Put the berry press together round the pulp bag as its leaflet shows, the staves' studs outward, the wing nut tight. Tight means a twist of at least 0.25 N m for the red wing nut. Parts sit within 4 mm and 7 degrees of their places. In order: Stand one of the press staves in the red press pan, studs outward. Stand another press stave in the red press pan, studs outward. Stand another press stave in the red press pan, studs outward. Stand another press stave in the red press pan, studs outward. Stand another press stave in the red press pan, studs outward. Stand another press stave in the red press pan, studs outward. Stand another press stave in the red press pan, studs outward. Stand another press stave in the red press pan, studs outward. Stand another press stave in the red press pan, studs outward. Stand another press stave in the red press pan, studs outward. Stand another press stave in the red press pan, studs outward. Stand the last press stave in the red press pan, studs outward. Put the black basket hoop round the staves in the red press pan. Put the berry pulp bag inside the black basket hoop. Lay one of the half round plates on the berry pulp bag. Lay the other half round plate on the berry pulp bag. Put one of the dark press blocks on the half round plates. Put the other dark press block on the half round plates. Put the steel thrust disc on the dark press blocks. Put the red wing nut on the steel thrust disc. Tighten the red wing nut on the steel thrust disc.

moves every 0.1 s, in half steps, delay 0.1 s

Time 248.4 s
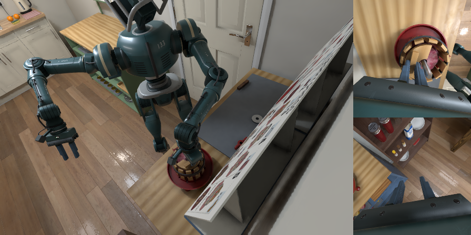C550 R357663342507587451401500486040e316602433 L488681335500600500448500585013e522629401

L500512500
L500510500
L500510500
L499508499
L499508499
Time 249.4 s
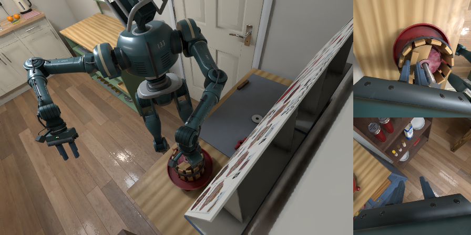C550 R357663342507587451401500486040e316602433 L488685335500600500448500585013e522631402

L500504500
L500500500
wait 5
L500500500500500500514
L500500500500498500506
hold
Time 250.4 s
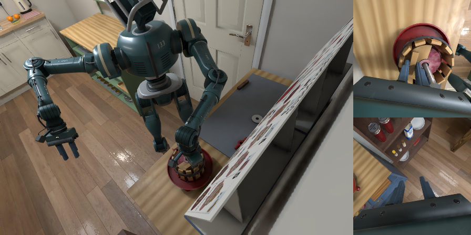C550 R357663342507587451401500486040e316602433 L488685335500600500448500585024e522631402

L500500500500500500500
hold
hold
L500494500
L500486500
L501478499
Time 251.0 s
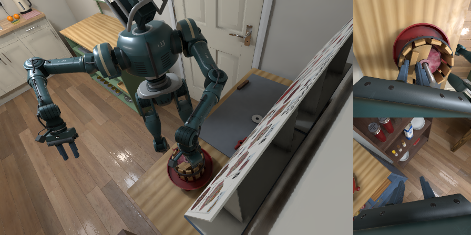C550 R357663342507587451401500486040e316602433 L488684335500600500448500585019e522631402

L501472499
L503464497
L508460497500498500500
L523464508499490501500
L539474520497484503505
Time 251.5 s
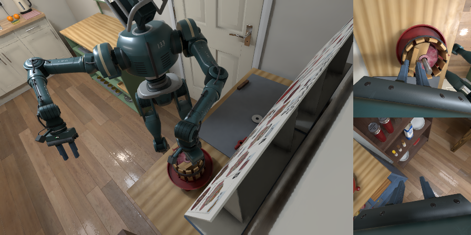C550 R357663342507587451401500486040e316602433 L490675335500600500445500584019e524626402

L552484530496478504500
L558492538497472506503
L565496545497468506500
L566496549496466504508e585510553
L567500558496466504500
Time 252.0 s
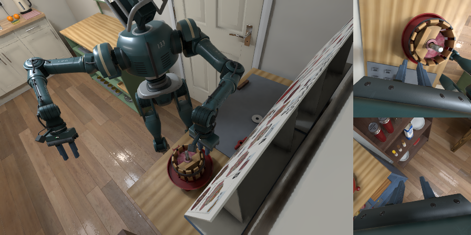C550 R357663342507587451401501486040e316603433 L506672345496600495426501567033e545629412

L565502562495466506507
L565506565495464506500
L567508563496464504506
L567510563494464503500
L570510563494464503504
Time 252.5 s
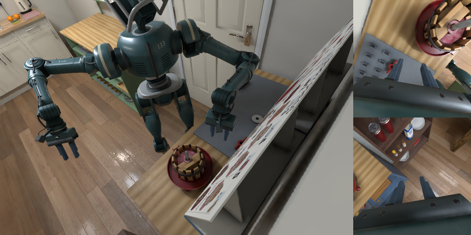C550 R357663342507587451401500486040e316603433 L523674362495599488408500539046e564633431

L573512563494464503500
L571514562494466503504
L572514560494466500500e539486589
L572512560494466500505
L574512559494466500500
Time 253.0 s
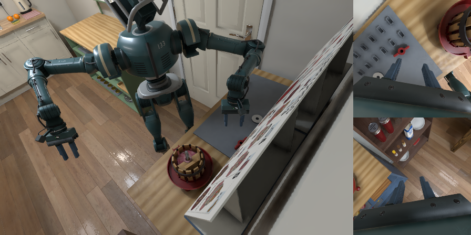C550 R357663342507587451401500486040e316603433 L542677378499598481400500508059e576631456

L577512561494466500504
L577512564494466500500
L574512564494466500504
L574514562493466499500
L575514560493466499504
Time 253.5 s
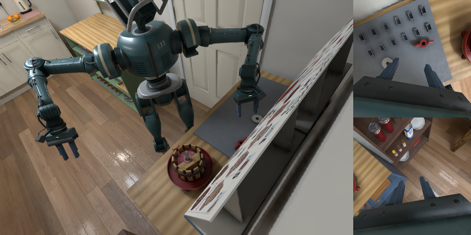C550 R357663342507587451401500486040e316603433 L562680394506597475403500477067e579624480

L575514560494466497500
L574514559494466497504
L577514556494466497500
L579514556494468497503
L576512553496470496500
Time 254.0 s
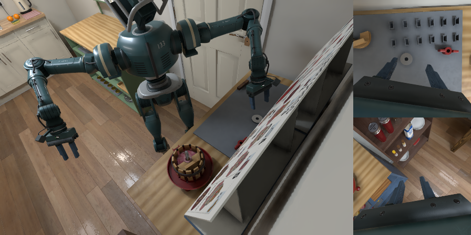C550 R357663342507587451401500486040e316603433 L582684409516595473414500449078e577613497

L572510552496472496503
L572510546497472497500
L573512542497474497500
L570512536497476497500
L569514535497478497504
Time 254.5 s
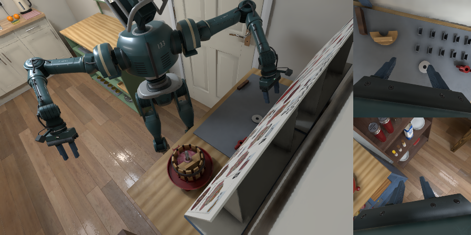C550 R357663342507587451401500486040e316603433 L601687421525594475429500429081e574607503

L569512532497480497500
L567512531498482496500
L567512528498482496500
L566516526499482499500
L560522521499484499500
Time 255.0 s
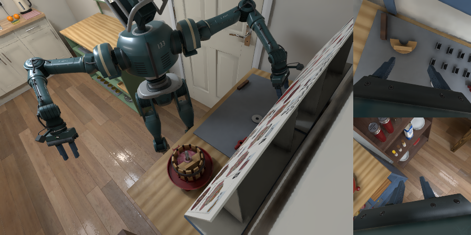C550 R357663342507587451401500486040e316603433 L619690429531593478443500418085e574608503

L550526514500488497505
L538532506500492497500
L527536498
L517536494500498500497
L510532495500500500500
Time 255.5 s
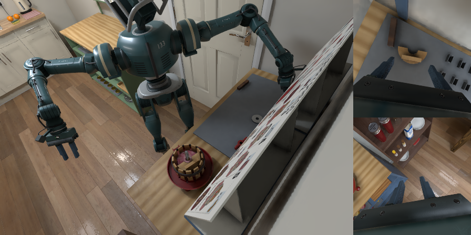C550 R357663342507587451401500486040e316603433 L628699430533592480448500415089e576613498

L507524496
L506516497
hold
hold
hold
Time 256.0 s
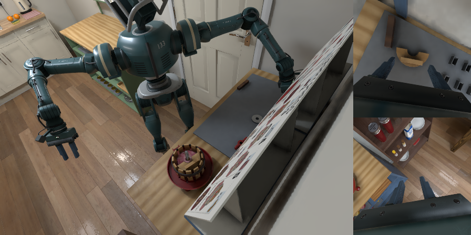C550 R357663342507587451401500486040e316603433 L629703429533592480448500415087e577615496

L500502500
L501506499
L504510498
L504510498
L503510497500498500500
L503512497
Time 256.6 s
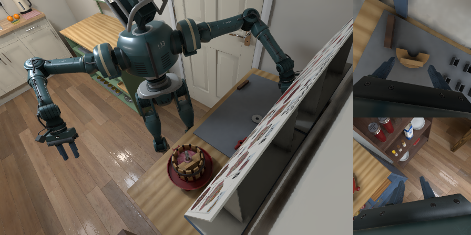C550 R357663342507587451401500486040e316603433 L630705429533592480448500414087e577616495

L504512498
L504512498
L503510497
L504512496
L504512496500498500500
